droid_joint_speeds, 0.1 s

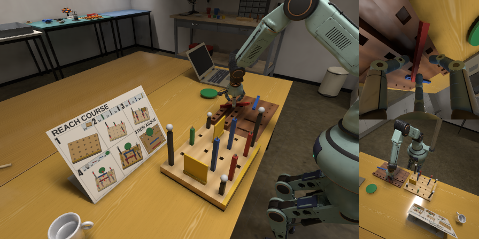R joints 6 40 102 -44 31 101, 489 -150 793, 6 -38 -92, 35 -86 38, 48, tips 0 -32 146, 28 16 147, -28 16 147. Torso joints 248. Base. Camera 182 848 1373, 47 -67 -58, -82 -57 -1

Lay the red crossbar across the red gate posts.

[0.29, -0.04, -0.12, 1.39, -0.08, -2.01, 0.66, 0.000, 0.000, 0.000, 0.000, 0.000, 0.000, 0.000, 0.000, 0.000, 0.000, 0.000, 0.000, 0.00]
